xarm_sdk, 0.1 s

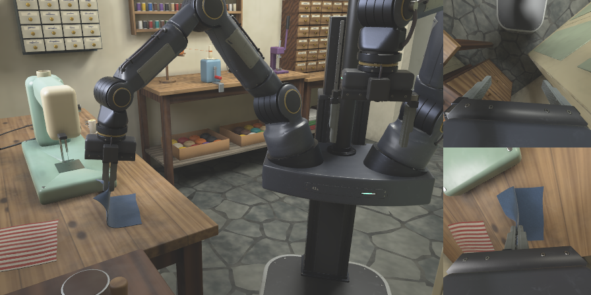R 408 -569 75, 8 -13 -99, -46 87 -15, 3. L 445 -7 249, 0 0 -100, 0 100 0, 110. Camera 1128 -122 463, -91 -21 -34, -23 97 0
right.set_servo_cartesian([407.7, -568.7, 75.0, -171.4, 0.4, -152.0])
right.set_gripper_position(20)
left.set_servo_cartesian([445.2, -6.8, 248.9, 179.9, -0.1, -180.0])
left.set_gripper_position(850)

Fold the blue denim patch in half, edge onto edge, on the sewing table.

right.set_servo_cartesian([395.8, -546.1, 62.8, -168.4, 0.0, -152.0])
right.set_gripper_position(2)
left.set_servo_cartesian([445.3, -6.9, 248.8, 180.0, 0.0, -180.0])
